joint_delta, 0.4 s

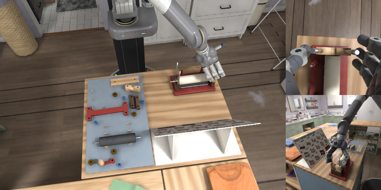R joints 0 35 45 114 -7 24 30, 453 435 141, 0 50 -87, 100 -1 0, 94, tips 0 -60 176, 30 57 178, 0 57 178, -30 57 178. Torso joints 806. Base. Camera 1158 -5 1055, -54 4 -84, 13 99 -4

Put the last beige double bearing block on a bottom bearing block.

R505499506498494506503501t500499500i500500500m500500500r500500500 B500500500
